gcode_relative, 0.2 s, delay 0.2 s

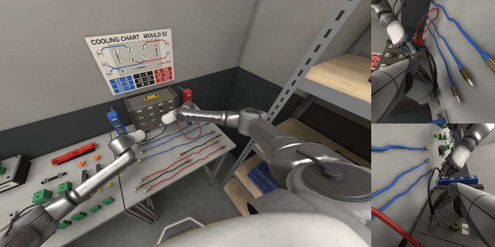R 756 -85 79, 65 12 -75, -21 98 -3, 3, tips 17 36 122, 19 65 123, 7 47 75, -11 44 68. L 687 110 57, 59 25 -76, -39 92 0, 0, tips 18 -40 123, 19 -62 124, 7 -49 69, -11 -46 61. Base. Camera 133 -25 712, 65 -22 -73, -32 -95 0

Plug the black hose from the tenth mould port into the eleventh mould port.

T1 G91 G1 X0.0 Y0.0 Z0.0 A0.0 B0.0 C0.0 S11.5
T1 M100 (thumb) 0.1 1.4 -0.2
T1 M100 (index) -0.1 -1.1 -0.7
T1 M100 (middle) -0.5 0.2 2.0
T2 G91 G1 X0.4 Y-0.1 Z-0.3
